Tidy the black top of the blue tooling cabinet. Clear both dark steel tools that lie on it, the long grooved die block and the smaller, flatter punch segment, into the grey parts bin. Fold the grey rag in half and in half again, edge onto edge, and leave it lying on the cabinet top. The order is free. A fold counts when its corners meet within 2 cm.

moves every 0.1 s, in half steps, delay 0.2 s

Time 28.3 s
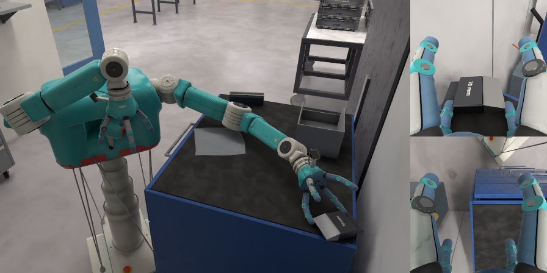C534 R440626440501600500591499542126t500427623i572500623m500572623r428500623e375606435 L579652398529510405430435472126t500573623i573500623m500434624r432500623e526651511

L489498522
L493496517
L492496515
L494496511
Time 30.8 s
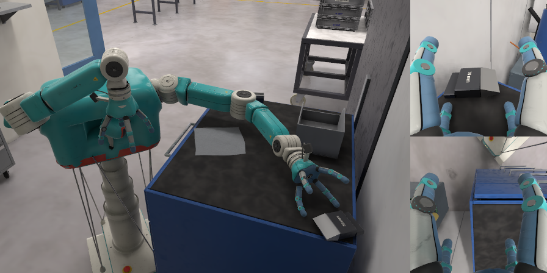C534 R440626440501600500591499542126t500427623i572500623m500572623r428500623e375606435 L576652405528511405430435472126t500573623i573500623m500427622r429500622e532645522

Lr492500497
Lr491500496
Lr488500494
Lr486500492
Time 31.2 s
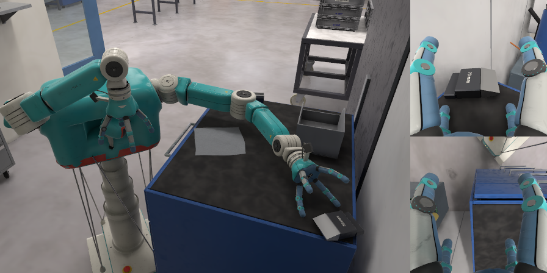C534 R440626440501600500591499542126t500427623i572500623m500572623r428500623e375606435 L576651405528510405430435472126t500573623i573500623m500422621r425500622e532645522

L498500502502500500500r484500490
hold
Lr485500490
L498504498
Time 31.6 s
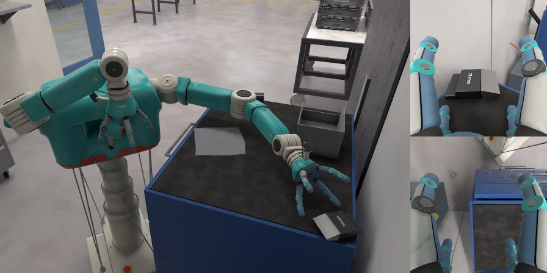C534 R440626440501600500591499542126t500427623i572500623m500572623r428500623e375606435 L576651405529510405430434472126t500573623i573500623m500422621r421500620e532644522

L502496489r488500492
L504490477504500497500r491500494
L509492466r496500498
L512496460r502500502
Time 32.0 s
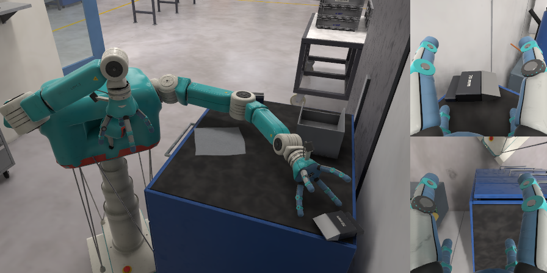C534 R440626440501600500591499542126t500427623i572500623m500572623r428500623e375606435 L576650403529511405430434472126t500573623i573500623m500422621r415500616e531645521

L512498464500500498500r503500503
L508502472r502500502
L504502485
L499500496
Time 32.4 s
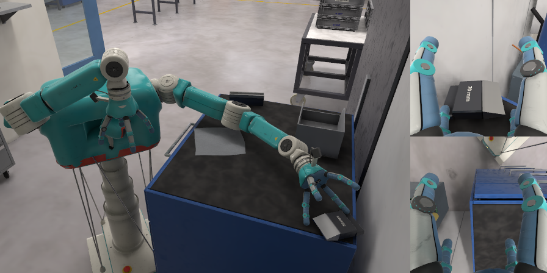C534 R440627440501600500591499542126t500427623i572500623m500572623r428500623e375606435 L579649395529511405430435471126t500573623i573500623m500422621r415500617e524649508

L500498500500500500500r499500500
L500498502
Lm500499499r500500501
Lm500498499
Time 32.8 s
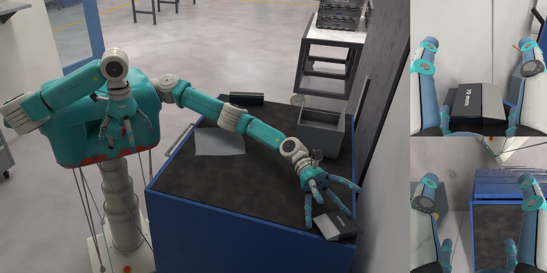C534 R440626440501600500591499542126t500427623i572500623m500572623r428500623e375606435 L579650394529511405430435471126t500573623i573500623m500422621r417500619e521648503

Lt500496500i496500500m500510503r509500504
L500498502498500498500t500495500i495500500m500510503r514500504
Li495500500m500510502
L500500502t500497500i496500500m500501501
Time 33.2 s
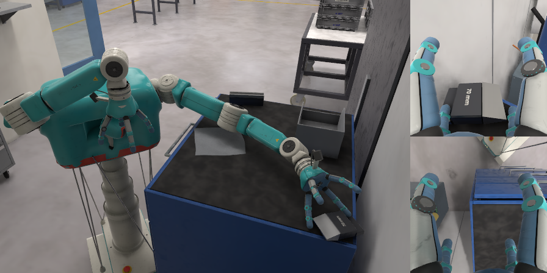C534 R440626440501600500591499542126t500427623i572500623m500572623r428500623e375606435 L579650394529511405429435471126t500570623i570500623m500425622r422500621e521648503

L498502502t500498500i496500500r501500500
L498504502t500498500i496500500r499500500
Lt500498500i496500500
L500502500t500497500i496500500
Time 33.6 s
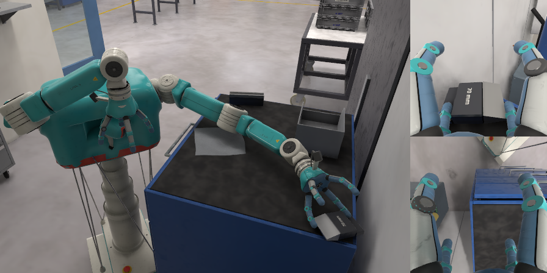C534 R440626440501600500591499542126t500427623i572500623m500572623r428500623e375606435 L580651394529510405429436472125t500566623i565500624m500428623r430500623e521649503

Li496500499
Lt500498499i496500499
Lt500498500i496500500
Li494500500
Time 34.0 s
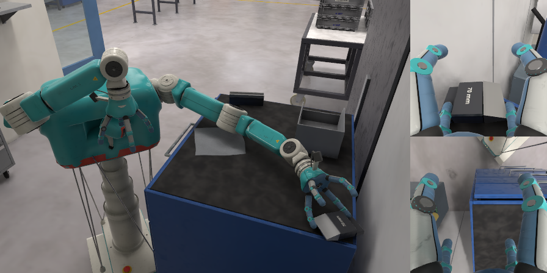C534 R440626440501600500591499542126t500427623i572500623m500572623r428500623e375606435 L580651394529510405429436471121t500562623i558500623m500428623r429500623e520649502

Lt500498500i494500500
Li495500500
Li494500500
Lt500499500i494500500
Lt500499500i494500500
Li495500500
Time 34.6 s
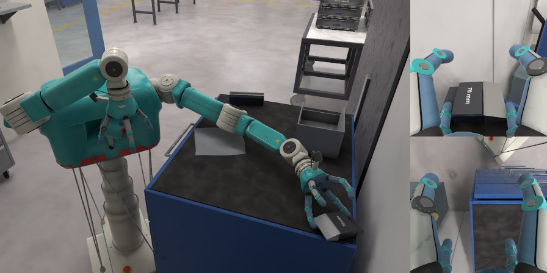C534 R440626440501600500591499542126t500427623i572500623m500572623r428500623e375606435 L580651394529511405429436471119t500560623i551500623m500428623r429500623e520649502

Lt500504500i495500500
Lt500504500i495500500
Li495500500
Li495500500
Li495500500
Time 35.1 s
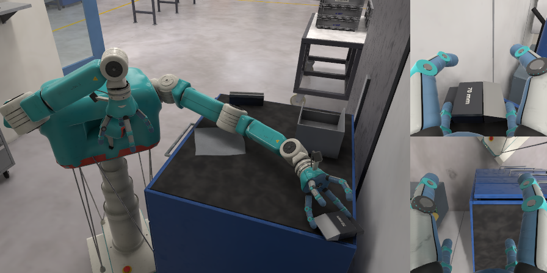C534 R440626440501600500591499542126t500427623i572500623m500572623r428500623e375606435 L580651394529511405429436471121t500562623i544500623m500428623r429500623e520649502

Li495500500
Li495500500
Li495500500
Li495500500
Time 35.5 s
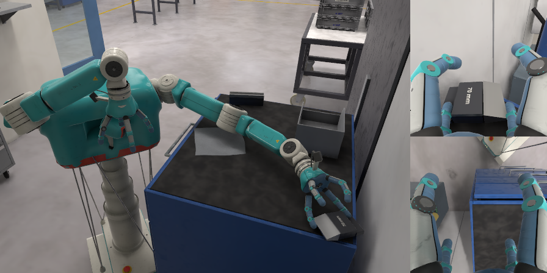C534 R440626440501600500591499542126t500427623i572500623m500572623r428500623e375606435 L580651394529511405429436471122t500563623i538500623m500428623r429500623e520649502

Li495500500
Li495500500
Li495500500
Li495500500
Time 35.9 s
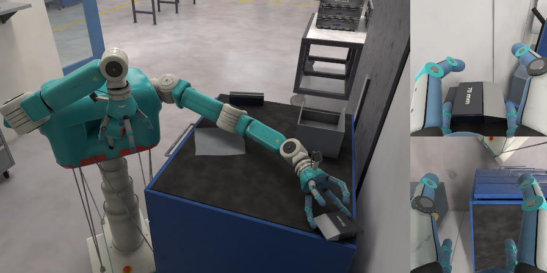C534 R440626440501600500591499542126t500427623i572500623m500572623r428500623e375606435 L580651394529511405429436471122t500563623i533500623m500428623r429500623e520649502

Li495500500
Li495500500
Li495500500
Li495500500
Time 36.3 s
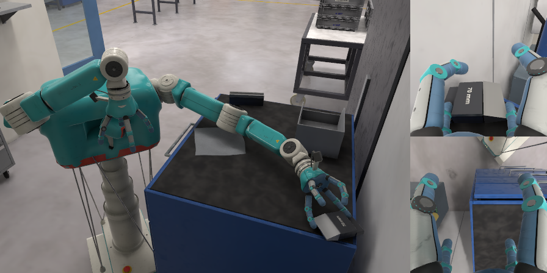C534 R440626440501600500591499542126t500427623i572500623m500572623r428500623e375606435 L580651394529511405429436471122t500563623i527500623m500428623r429500623e520649502

Li495500500
Li495500500
Li495500500
Li495500500
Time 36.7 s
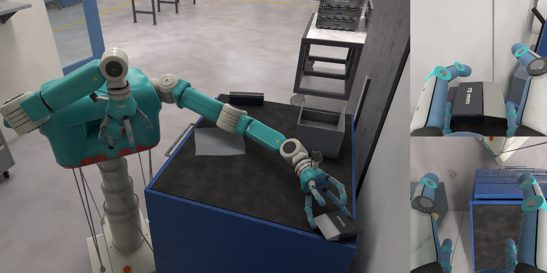C534 R440626440501600500591499542126t500427623i572500623m500572623r428500623e375606435 L580651394529511405429436471122t500563623i522500623m500428623r429500623e520649502

Li495500500
Li495500500
Li495500500
Li495500500
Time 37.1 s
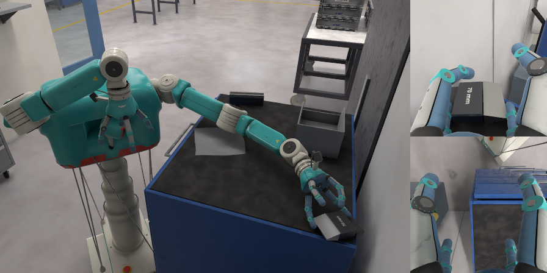C534 R440626440501600500591499542126t500427623i572500623m500572623r428500623e375606435 L580651394529511405429436471122t500563623i516500623m500428623r429500623e520649502

Li495500500
Li494500500
Li494500500
Li494500499
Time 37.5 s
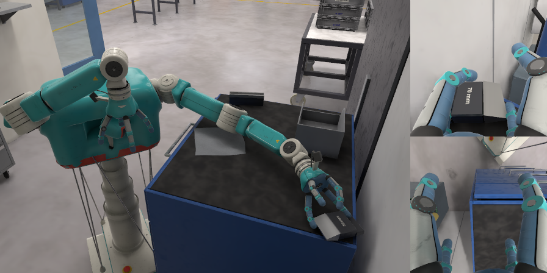C534 R440626440501600500591499542126t500427623i572500623m500572623r428500623e375606435 L580651394529511405429436471122t500563623i511500623m500428623r429500623e520649502

Lt500492500i497500498m500504501r505500501
Lt500482501i487500491m500519505r519500505
Lt500471498i476500480m500537504r537500504
Lt500465494i469500469m500555499r555500498
